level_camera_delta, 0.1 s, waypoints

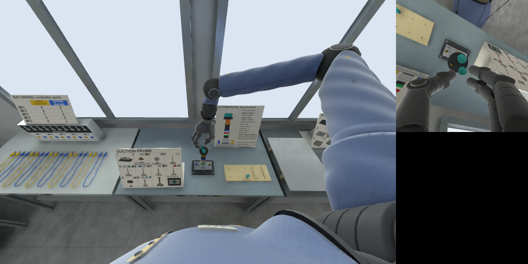R 24 656 490, -11 99 -7, -93 -13 -35, 25, tips 0 -25 176, 15 24 178, -15 21 178. Base. Head -9 48. Camera 953, 0 75 66, 100 0 0

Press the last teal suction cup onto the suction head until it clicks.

R572499482500500500502t500499500i500501500m500502500 B500500500 E501500
